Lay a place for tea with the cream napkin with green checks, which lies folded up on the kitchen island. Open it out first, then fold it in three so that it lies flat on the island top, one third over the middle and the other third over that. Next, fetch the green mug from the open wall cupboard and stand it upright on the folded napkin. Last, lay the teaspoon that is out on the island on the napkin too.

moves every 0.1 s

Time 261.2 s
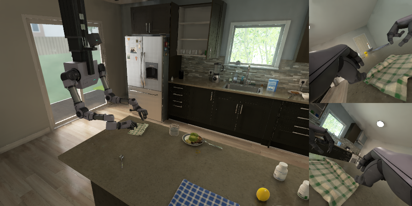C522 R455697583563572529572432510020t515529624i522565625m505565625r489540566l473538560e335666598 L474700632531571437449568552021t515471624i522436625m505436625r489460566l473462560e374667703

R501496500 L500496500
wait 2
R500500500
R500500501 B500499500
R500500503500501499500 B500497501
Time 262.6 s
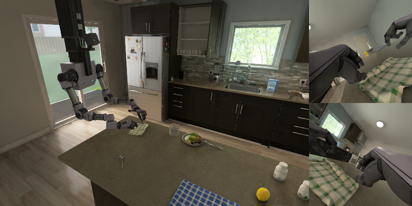C522 R455696583564571529572431510020t515529624i522565625m505565625r489540566l473538560e334668596 L471699626533571438448569551021t515471624i522436625m505436625r489460566l473462560e370667695

R502500510 B500484505
R501500510500501500500 B500485504
R503499509 B500487504
R502500508 B500489504
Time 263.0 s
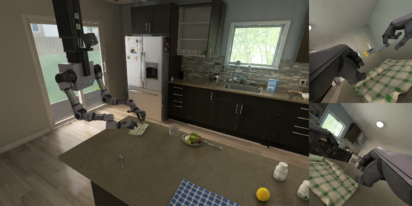C522 R455696583564571529572431510020t515529624i522565625m505565625r489540566l473538560e333668594 L470699622533571438447569550021t515471624i522436625m505436625r489460566l473462560e367667690

R501501508500501500500 B500490503
R501500505 B500491502
R501500503 B500494502
hold
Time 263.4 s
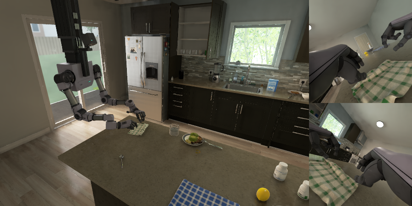C522 R455696583564571529572431510020t515529624i522565625m505565625r489540566l473538560e332668593 L469699620534571438447569550021t515471624i522436625m505436625r489460566l473462560e366667687

hold
R500500501
hold
hold
hold
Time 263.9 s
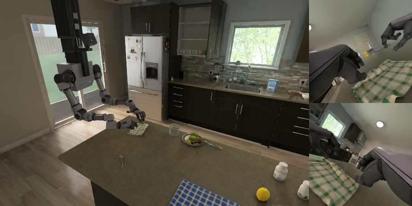C522 R455696584564571529572431510020t515529624i522565625m505565625r489540566l473538560e333668593 L469699620534571438447569550021t515471624i522436625m505436625r489460566l473462560e366667687

R503501502499500504500t500499500i500501500m500501500 L502500499504500503500t500501500i500499500m500499500
R507502505497499509500 L504501497507501506500
R513503508496498513500 L506501495511502508500
R515504508496498516500 L507502495513502509500
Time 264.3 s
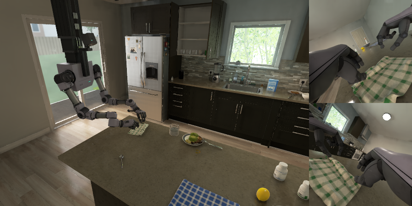C522 R458698586553581527581443514022t515528624i522565625m505566625r489540566l473538560e338667596 L470700619526581447442557558022t515472624i522435625m505435625r489460566l473462560e368665683

R514504508495498517500 L508502494514502510500
R514504509495498517500 L508502494515502511500
R515505510495498517500 L508502494515502511500
R515505510495498518500 L507502494515502511500
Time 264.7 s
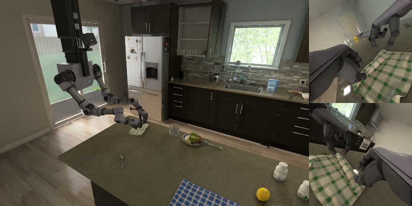C522 R464701590529593523592466520022t515528624i522566625m505566625r489540566l473538560e351660600 L473702617510593465437533570022t515472624i522435625m505435625r489460566l473462560e376658676

R514505510494497518500 L507503494515502510500
R514506509495498517500 L507504494514502510500
R512509508495498515500 L505507494513502509500
R508511506496498512500 L504509495511502508500
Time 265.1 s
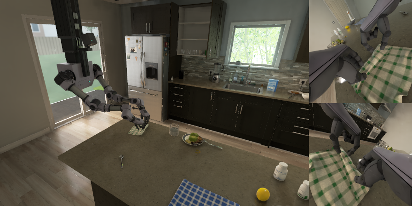C522 R468705593506598516596490525022t515528624i522566625m505566625r489540566l473538560e365648600 L475705615496599483436510576022t515472624i522435625m505435625r489460566l473462560e387648669

R504511505497499508500 L501510496507501506500
R502508503498499505500 L500508497504501503500
R500505502
L500502499501500500500
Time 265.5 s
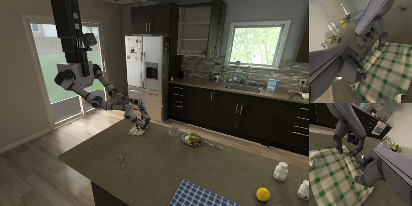C522 R469708594499599514596497526022t515528624i522566625m505566625r489540566l473538560e371641599 L475708615491599489437503577022t515472624i522435625m505435625r489460566l473462560e392642667

hold
hold
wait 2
R500502500t500498500i500502500m500502500 L500502500t500502500i500498500m500498500
R500504500499500500500 L499504500501500499500
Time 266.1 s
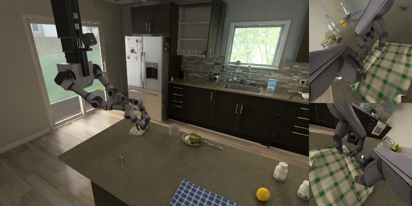C522 R469708594499599514596497526023t515528624i522566625m505566625r489540566l473538560e371641599 L475708615491599489436503577023t515472624i522434625m505434625r489460566l473462560e393641667

R499505500498500500500 L499505500
R499505501 L499505500501500499500
R499505501499500499500 L500505500501500499500
R500504501498500499500 L500505500501500499500
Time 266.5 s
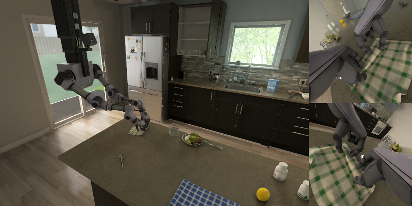C522 R468710594500599512596497526026t515526624i522567625m505568625r489540566l473538560e371642600 L475710615493599491436502577026t515474624i522433625m505433625r489460566l473462560e392642666

hold
R500501501 L499501500500500499500
hold
R500501500
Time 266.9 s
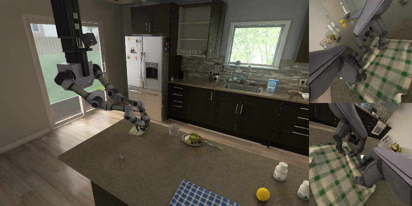C522 R468711594500599511596497526026t515526624i522567625m505568625r489540566l473538560e371642600 L475711615494599491437503577026t515474624i522433625m505433625r489460566l473462560e392642666

L500500500
hold
hold
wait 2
R500501500 L500501500
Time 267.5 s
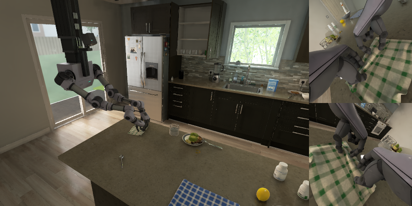C522 R468711594500599511596497527026t515526624i522567625m505568625r489540566l473538560e371642600 L475711615494599491437503577026t515474624i522433625m505433625r489460566l473462560e392642666

L500502500
R500501500
R500501500 L500501500
R500502500
L500501500
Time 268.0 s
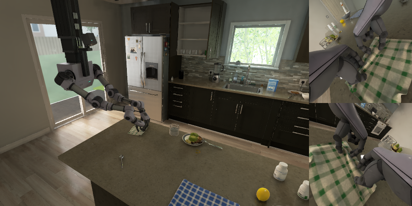C522 R468711594500599511596497526026t515526624i522567625m505567625r489540566l473538560e371641600 L475712615494599491437503577026t515474624i522433625m505433625r489460566l473462560e392642666

hold
hold
Rt500498500i500502500m500502500 Lt500502500i500498500m500497500
Rt500494500i500505500m500506500 L500501500t500505500i500495500m500493500
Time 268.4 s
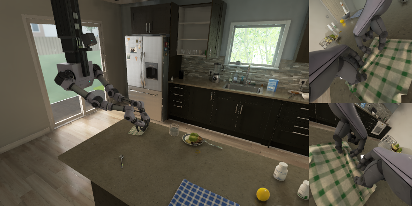C522 R469711594500599511596497526027t515526624i522568625m505568625r489540566l473538560e371641600 L475712615494599491437503577027t515474624i522432625m505433625r489460566l473462560e392642666

Rm500507500 Lt500506500m500493501
R500501501t499494501 Lt500506501m500494501
Rt499495501m500502501
Rm500500501 L500501499
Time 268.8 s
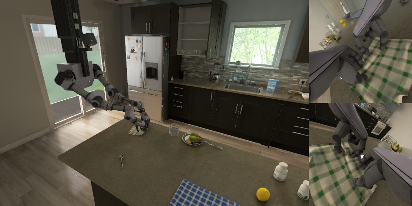C522 R469711595500599511596497526037t515521625i523572625m505574625r489540566l473538560e372641600 L475711614494599491436503577037t516479625i523428625m505426625r489460566l473462560e392641666

R499502500m500498500 Lt499503500
R500502500
L499502500m500500501
hold
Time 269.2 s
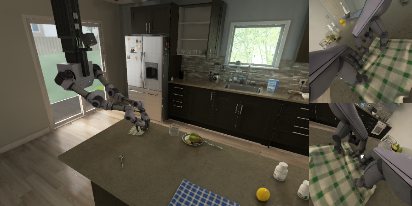C522 R469711595500599511596497526038t515520625i523572625m505573625r489540566l473538560e372640600 L475711614494599491436503577038t515481624i523428625m505426626r489460566l473462560e393641666

Rt499499500 Lt500497500i500501500m500501500
L499502500t500491499i500503500m500503499r500500497l500500498
Rt499500500 Lt500490499i500504500m500504499
R499502500 Lt500493499r500500497l500500497
Lt500498500i500502500m500502500r500500497
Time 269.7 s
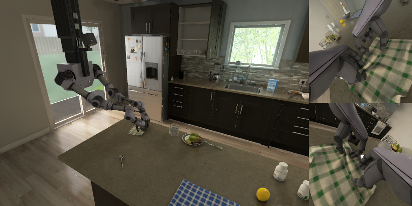C522 R469711595500599511596497526038t515520625i523572625m505573625r489540566l473538560e372640600 L475712614494599491437503577026t515472624i522431625m505430625r489460563l473462557e393640666

Rt499501500 Lr500500497l500500498
Lt500501500r500499498l500499498
Lr500499500l500500499
R499499500 L499498500t500502500r500500502l500500501
